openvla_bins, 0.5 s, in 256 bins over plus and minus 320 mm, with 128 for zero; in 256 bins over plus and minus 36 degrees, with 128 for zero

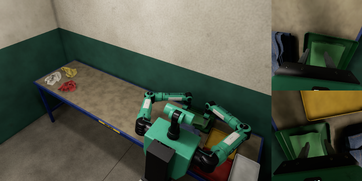R 674 296 1815, 0 78 63, -56 52 -64, 52. L 499 222 1905, 0 78 63, 56 -52 64, 52. Base. Camera 1470, 0 -78 -63

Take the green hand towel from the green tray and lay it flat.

130 132 147 129 128 127 144 132 137 142 127 128 128 145 128 128 128
